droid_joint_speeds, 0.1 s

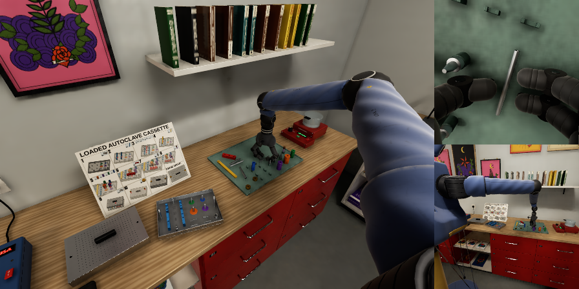R joints 95 51 -124 66 -68 14 82, 823 -658 11, -7 -3 -100, 91 41 -7, 20, tips 0 -22 158, 15 20 160, -15 20 159. Torso joints 784. Base. Camera 137 -46 755, 73 -34 -59, -42 -91 0

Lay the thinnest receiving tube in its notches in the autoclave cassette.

[0.00, 0.00, 0.00, -0.01, 0.00, 0.00, 0.00, 0.89, 0.000, 0.025, 0.000, 0.000, -0.030, -0.005, 0.000, -0.028, 0.003, -0.001, 0.000, 0.000, 0.00]
